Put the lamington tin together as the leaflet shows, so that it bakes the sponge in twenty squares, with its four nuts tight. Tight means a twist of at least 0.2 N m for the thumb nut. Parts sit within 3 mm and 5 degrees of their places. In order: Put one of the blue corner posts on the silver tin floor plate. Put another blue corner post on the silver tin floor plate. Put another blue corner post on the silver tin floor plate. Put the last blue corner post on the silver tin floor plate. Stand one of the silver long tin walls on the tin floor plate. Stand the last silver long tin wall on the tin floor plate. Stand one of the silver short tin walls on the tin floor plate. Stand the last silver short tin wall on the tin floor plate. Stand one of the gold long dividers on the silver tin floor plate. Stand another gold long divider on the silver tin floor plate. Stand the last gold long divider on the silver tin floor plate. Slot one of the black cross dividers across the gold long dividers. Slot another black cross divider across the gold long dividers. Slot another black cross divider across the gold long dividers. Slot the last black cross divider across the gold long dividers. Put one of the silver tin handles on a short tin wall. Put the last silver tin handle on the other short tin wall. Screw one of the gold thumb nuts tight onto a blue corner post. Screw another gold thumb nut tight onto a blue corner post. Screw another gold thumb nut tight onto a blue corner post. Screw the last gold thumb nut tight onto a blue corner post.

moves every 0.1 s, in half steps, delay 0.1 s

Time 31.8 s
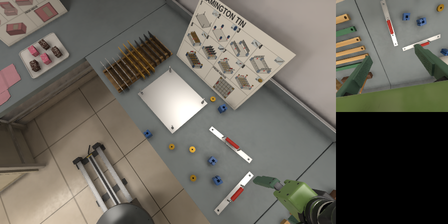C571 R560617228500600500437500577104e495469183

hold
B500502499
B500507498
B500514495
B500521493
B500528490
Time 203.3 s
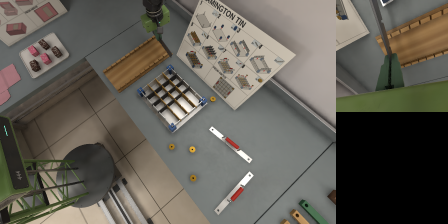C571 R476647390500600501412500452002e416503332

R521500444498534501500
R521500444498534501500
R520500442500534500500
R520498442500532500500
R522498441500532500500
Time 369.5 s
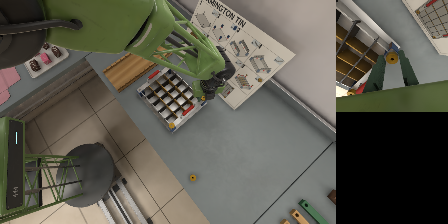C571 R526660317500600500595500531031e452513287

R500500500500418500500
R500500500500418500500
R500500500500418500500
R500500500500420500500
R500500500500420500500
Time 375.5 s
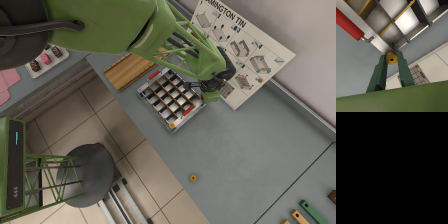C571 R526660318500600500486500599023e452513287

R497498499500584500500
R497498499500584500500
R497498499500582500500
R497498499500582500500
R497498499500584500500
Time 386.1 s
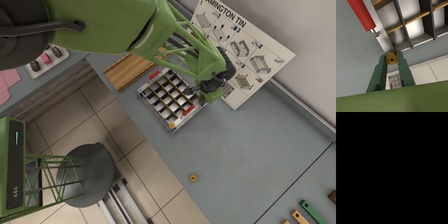C571 R526660318500600500456500590023e452514287

R499498498500584500500
R497498499500584500500
R497498499500584500500
R497498499500584500500
R497498499500584500500
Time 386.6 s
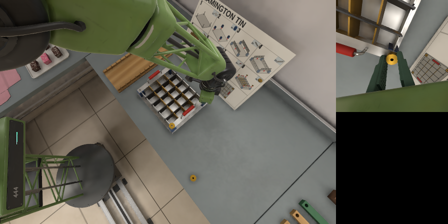C571 R526660317500600500539500592023e452513287

R497498499500584500500
R500498500500582500500
R500498500500582500500
R500498500500584500500
R500498500500584500500
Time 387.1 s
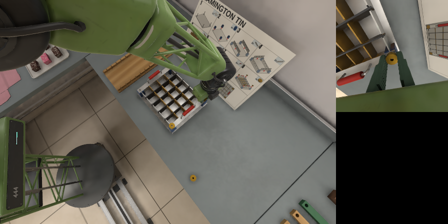C571 R526660317500600500592500539023e452514287

R500498500500584500500
R500498500500584500500
R498498501500584500500
R498498501500582500500
R500498500500582500500
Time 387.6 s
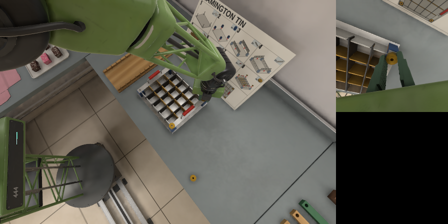C571 R526660317500600500593500463023e452513287

R500498500500578500500
R500498500500570500500
R500498500500550500500
R500498500500524500500
hold
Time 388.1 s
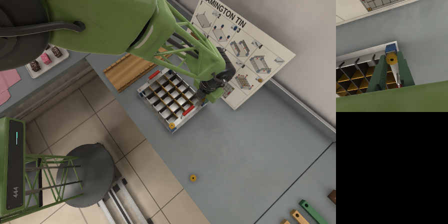C571 R526660317500600500563500422023e452513287

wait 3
R500496500
hold
hold
R500496500500500500515
R500496500500500500508
hold
hold
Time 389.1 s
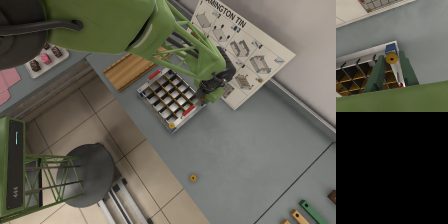C571 R526660317500600500562500422031e452513287

R500502500500492500500
R500500500500476500500
R500500500500456500500
R500502500500436500500
R500502500500424500500
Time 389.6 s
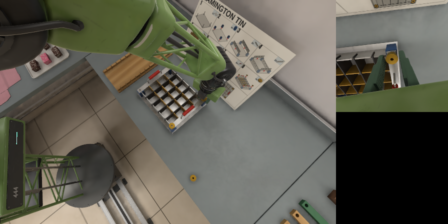C571 R526660317500600500579500438031e452513287

R500500500500420500500
R500500500500418500500
R500500500500418500500
R500500500500418500500
R500500500500418500500
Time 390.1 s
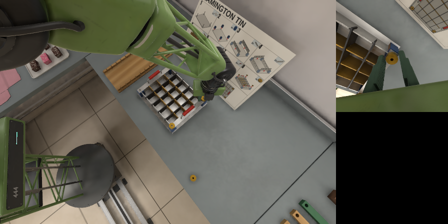C571 R526660317500600500599500516031e452513287

R500500500500418500500
R500500500500418500500
R498500501500420500500
R500500500500420500500
R500500500500418500500
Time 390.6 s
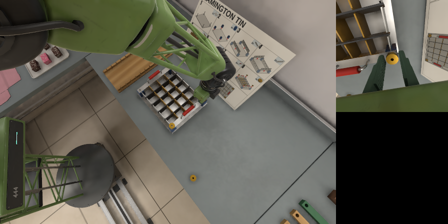C571 R526660317500600500566500575031e452513287

R500500500500418500500
R500498500500418500500
R500500500500418500500
R500500500500418500500
R500500500500420500500
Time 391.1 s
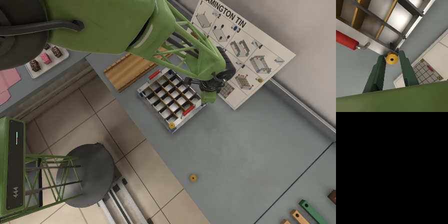C571 R526660317500600500496500600031e452513287

R500500500500420500500
R500500500500418500500
R500500500500418500500
R500500500500418500500
R500500500500418500500
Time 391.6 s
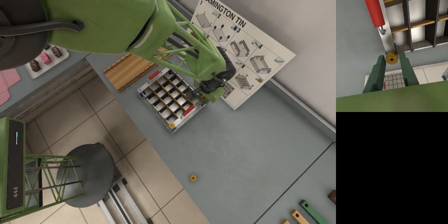C571 R526660318500600500429500570031e452513287

R500500500499418498500
R500500500500420500500
R500500500500420500500
R500500500500418500500
R500500500500418500500
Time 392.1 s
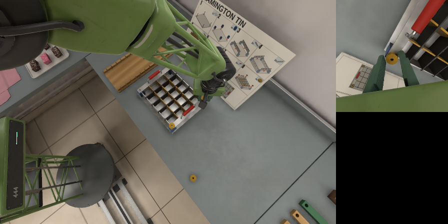C571 R526660317500600500400500494031e452513287

R500500500500418500500
R500500500500418500500
R500500500500418500500
R500500500500420500500
R500500500500420500500
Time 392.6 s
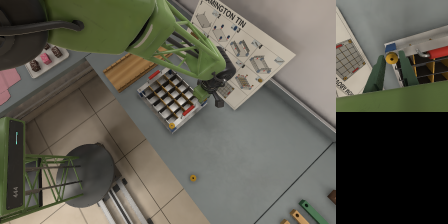C571 R526660317500600500432500427031e452513287

R498500501500418500500
R500500500500424500500
R500500500500434500500
R500500500500456500500
R500500500
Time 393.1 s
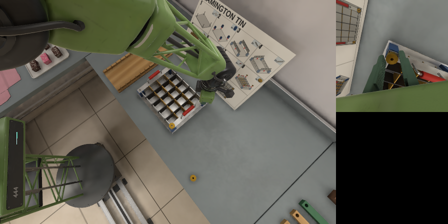C571 R526660317500600500485500401031e452513287

R500500500500496500500
hold
R500500500
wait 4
R500502500
hold
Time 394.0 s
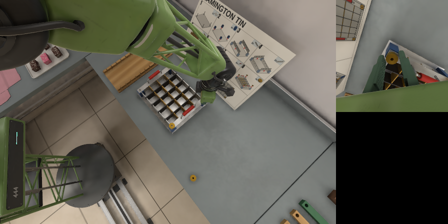C571 R526660317500600500489500401031e452513287

hold
hold
R500500500500500500483
hold
hold
hold
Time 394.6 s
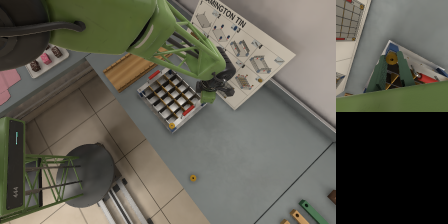C571 R526660317500600500489500401024e452514287

hold
hold
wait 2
R500500500500526500500
R500500500500552500500
R500500500500570500500
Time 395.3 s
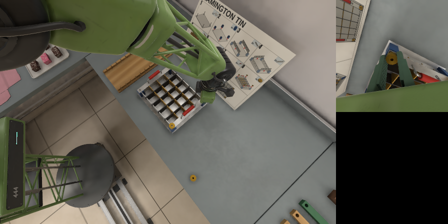C571 R526660317500600500482500402023e452514287

R500500500500578500500
R500500500500582500500
R500500500500584500500
R500500500500584500500
R499498498500584500500
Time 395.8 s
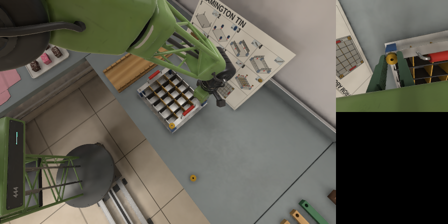C571 R526660318500600500422500438023e452514287

R499498498500584500500
R499498498500584500500
R499498498500582500500
R499498498500582500500
R499498498500584500500
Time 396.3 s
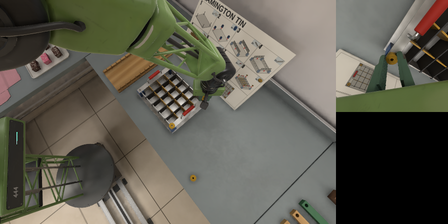C571 R526660318500600500402500518023e452513287

R499498498500584500500
R499498498500584500500
R499498498500584500500
R499498498500584500500
R499498498500582500500
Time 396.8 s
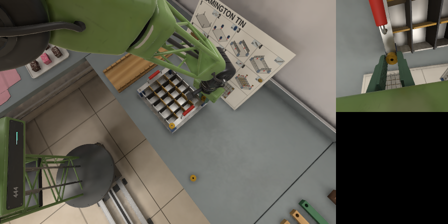C571 R526660318500600500443500582023e452513287

R497498499500582500500
R497498499500584500500
R497498499500584500500
R497498499500584500500
R497498499500584500500
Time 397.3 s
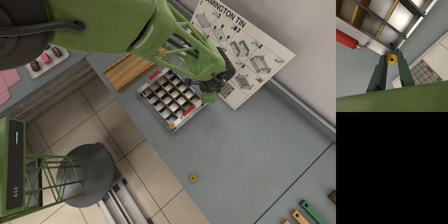C571 R526660317501600500509500600023e452513287

R497498499500584500500
R497498499500582500500
R497498499500582500500
R497498499500584500500
R498498501500584500500
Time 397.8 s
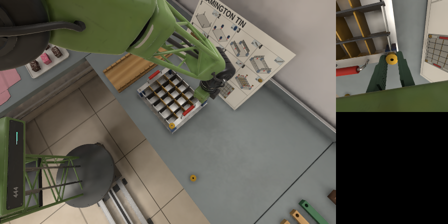C571 R526661317501600500581500559023e452513287

R498498501500584500500
R498498501500584500500
R498498501500582500500
R498498501500582500500
R498498501500584500500
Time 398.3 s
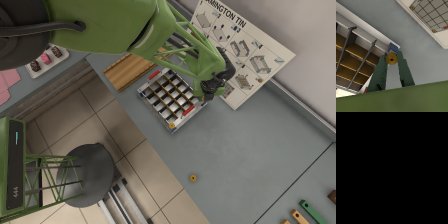C571 R526661317500600499600500493023e452514287

R498498501500584500500
R498498501500578500500
R498498501500570500500
R500498500500550500500
R500498500500524500500
